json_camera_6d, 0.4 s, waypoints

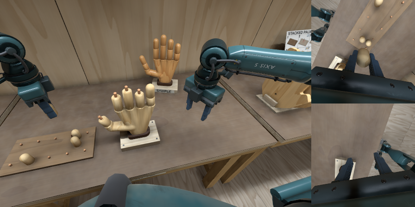R 145 28 487, 0 73 69, 63 53 -57, 56. L -345 24 454, 0 72 69, -59 -56 58, 29. Base. Camera 557, 0 -73 -69
{"right": {"position": [0.145, 0.028, 0.487], "rotation": [0.778, -0.431, 0.458, 0.628, 0.535, -0.565], "gripper": 0.056}, "left": {"position": [-0.345, 0.024, 0.454], "rotation": [-0.809, 0.404, -0.427, -0.588, -0.560, 0.583], "gripper": 0.029}, "base": [0.000, 0.000, 0.000]}

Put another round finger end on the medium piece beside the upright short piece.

{"right": {"position": [0.145, 0.028, 0.487], "rotation": [0.778, -0.430, 0.458, 0.628, 0.535, -0.565], "gripper": 0.056}, "left": {"position": [-0.226, -0.053, 0.411], "rotation": [-0.892, 0.314, -0.325, -0.451, -0.616, 0.646], "gripper": 0.000}, "base": [0.000, 0.000, 0.000]}
